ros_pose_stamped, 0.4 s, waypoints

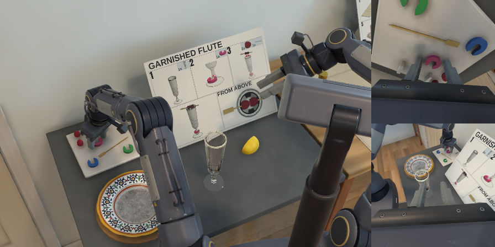R 442 -63 326, 8 82 -57, 100 -9 0, 31. L 620 413 26, 18 19 -97, -73 69 0, 48. Base. Camera -421 273 1150, 68 -10 -72, -17 -99 -2
right_pose: {position: {x: 0.4418, y: -0.0633, z: 0.3257}, orientation: {x: -0.656, y: -0.596, z: -0.341, w: 0.313}}
right_gripper: {position: 0.0305}
left_pose: {position: {x: 0.6195, y: 0.4130, z: 0.0260}, orientation: {x: -0.393, y: 0.910, z: 0.052, w: 0.119}}
left_gripper: {position: 0.0478}
base: {forward: 0.0000, left: 0.0000, turn_left: 0.000}

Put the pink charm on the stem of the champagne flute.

right_pose: {position: {x: 0.4417, y: -0.0632, z: 0.3257}, orientation: {x: -0.656, y: -0.596, z: -0.341, w: 0.313}}
left_pose: {position: {x: 0.6201, y: 0.4123, z: 0.0427}, orientation: {x: -0.373, y: 0.916, z: 0.048, w: 0.137}}
